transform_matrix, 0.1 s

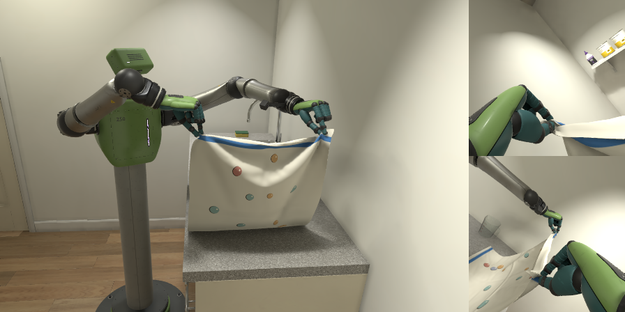R 695 38 438, 13 39 -91, 26 88 41, 0, tips 15 40 125, 17 53 126, 7 45 63, -10 43 56, -22 42 51. L 849 375 441, 74 2 -67, -67 -1 -74, 0, tips 14 -38 124, 17 -51 126, 6 -45 63, -10 -43 56, -22 -42 51. Camera 1493 -336 701, -79 50 -36, 52 86 4
right matrix: -0.958 0.256 0.126 0.695 0.285 0.876 0.390 0.038 -0.010 0.409 -0.912 0.438; gripper: 0.000; thumb: 0.015 0.040 0.125; index: 0.017 0.053 0.126; middle: 0.007 0.045 0.063; ring: -0.010 0.043 0.056; little: -0.022 0.042 0.051
left matrix: 0.022 -0.675 0.738 0.849 -1.000 -0.009 0.022 0.375 -0.008 -0.738 -0.675 0.441; gripper: 0.000; thumb: 0.014 -0.038 0.124; index: 0.017 -0.051 0.126; middle: 0.006 -0.045 0.063; ring: -0.010 -0.043 0.056; little: -0.022 -0.042 0.051

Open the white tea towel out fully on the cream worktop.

right matrix: -0.945 0.281 0.170 0.690 0.328 0.828 0.454 0.040 -0.013 0.485 -0.874 0.469; thumb: 0.016 0.055 0.120; index: 0.019 0.038 0.120; ring: -0.010 0.044 0.056; little: -0.021 0.042 0.051
left matrix: 0.045 -0.646 0.762 0.844 -0.999 -0.021 0.040 0.378 -0.010 -0.763 -0.646 0.473; thumb: 0.016 -0.050 0.121; index: 0.019 -0.039 0.121; ring: -0.010 -0.043 0.055; little: -0.021 -0.041 0.051
